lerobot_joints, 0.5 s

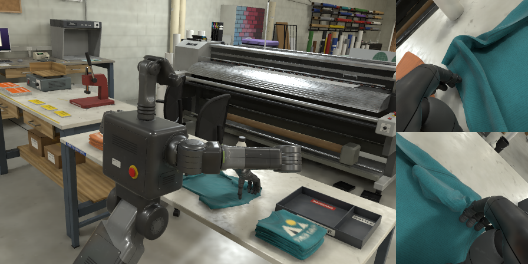R joints 93 42 -115 114 39 -61 90, 480 -153 17, 0 0 -100, 100 3 0, 67, tips 15 5 124, 21 88 125, 4 88 125, -12 89 122, -27 90 109. L joints 74 48 -91 114 36 -70 76, 480 169 17, 0 0 -100, -100 1 0, 96, tips 15 12 123, 21 -105 125, 4 -106 125, -13 -107 121, -27 -102 104. Torso joints 282. Base. Camera -770 -941 778, 71 63 -31, 68 -74 6
{"right_j1.pos": 93.1, "right_j2.pos": 42.5, "right_j3.pos": -115.3, "right_j4.pos": 113.9, "right_j5.pos": 38.7, "right_j6.pos": -61.3, "right_j7.pos": 90.3, "right_grip.pos": 70, "right_thumb_x.pos": 15.1, "right_thumb_y.pos": 5.5, "right_thumb_z.pos": 124.4, "right_index_x.pos": 21.1, "right_index_y.pos": 88.0, "right_index_z.pos": 125.3, "right_middle_x.pos": 3.9, "right_middle_y.pos": 87.9, "right_middle_z.pos": 125.5, "right_ring_x.pos": -12.4, "right_ring_y.pos": 88.8, "right_ring_z.pos": 121.8, "right_little_x.pos": -27.2, "right_little_y.pos": 90.4, "right_little_z.pos": 108.6, "left_j1.pos": 73.6, "left_j2.pos": 48.2, "left_j3.pos": -90.9, "left_j4.pos": 114.5, "left_j5.pos": 35.6, "left_j6.pos": -69.6, "left_j7.pos": 76.2, "left_grip.pos": 100, "left_thumb_x.pos": 15.0, "left_thumb_y.pos": 12.2, "left_thumb_z.pos": 123.0, "left_index_x.pos": 21.2, "left_index_y.pos": -104.7, "left_index_z.pos": 124.6, "left_middle_x.pos": 3.8, "left_middle_y.pos": -106.1, "left_middle_z.pos": 125.4, "left_ring_x.pos": -12.6, "left_ring_y.pos": -106.9, "left_ring_z.pos": 121.5, "left_little_x.pos": -27.1, "left_little_y.pos": -101.8, "left_little_z.pos": 103.6, "t1.pos": 281.9, "forward.pos": 0.0, "left.pos": 0.0, "turn_left.pos": 0.0}

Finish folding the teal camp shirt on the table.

{"right_j1.pos": 93.1, "right_j2.pos": 45.2, "right_j3.pos": -115.6, "right_j4.pos": 113.8, "right_j5.pos": 38.7, "right_j6.pos": -59.4, "right_j7.pos": 88.3, "right_grip.pos": 70, "right_thumb_x.pos": 15.2, "right_thumb_y.pos": 6.1, "right_thumb_z.pos": 124.4, "right_index_x.pos": 21.1, "right_index_y.pos": 88.5, "right_index_z.pos": 125.3, "right_middle_x.pos": 3.8, "right_middle_y.pos": 88.6, "right_middle_z.pos": 125.6, "right_ring_x.pos": -12.4, "right_ring_y.pos": 89.0, "right_ring_z.pos": 121.8, "right_little_x.pos": -28.0, "right_little_y.pos": 90.3, "right_little_z.pos": 108.7, "left_j1.pos": 73.2, "left_j2.pos": 47.9, "left_j3.pos": -91.0, "left_j4.pos": 114.0, "left_j5.pos": 35.2, "left_j6.pos": -69.3, "left_j7.pos": 76.3, "left_grip.pos": 100, "left_thumb_x.pos": 15.1, "left_thumb_y.pos": 12.3, "left_thumb_z.pos": 122.6, "left_index_x.pos": 21.1, "left_index_y.pos": -106.2, "left_index_z.pos": 124.8, "left_middle_x.pos": 3.9, "left_middle_y.pos": -106.3, "left_middle_z.pos": 125.4, "left_ring_x.pos": -12.5, "left_ring_y.pos": -106.8, "left_ring_z.pos": 121.2, "left_little_x.pos": -27.7, "left_little_y.pos": -104.7, "left_little_z.pos": 101.7, "t1.pos": 281.8, "forward.pos": -0.1, "left.pos": 0.0, "turn_left.pos": 0.0}
